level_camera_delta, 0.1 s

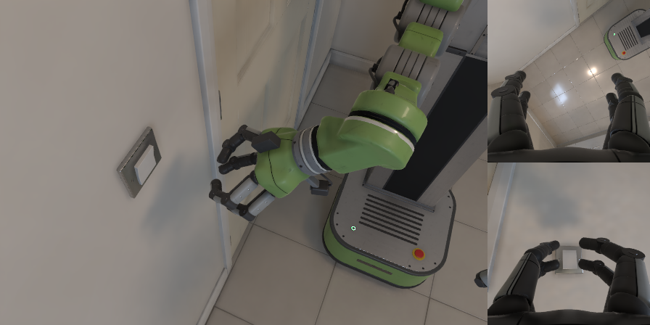R -31 525 302, -73 67 14, -19 0 -98, 29, tips 6 -23 153, 18 22 132, -18 22 131, -18 -22 131. L 312 410 136, -26 96 7, 83 19 52, 126, tips 18 74 147, 18 -74 147, -18 -74 147, -18 74 147. Camera 1716, 0 85 53, 100 0 0

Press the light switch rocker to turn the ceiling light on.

R500500500500500500595t510451494i500551515m500551515r500449515 L500500500500500500500
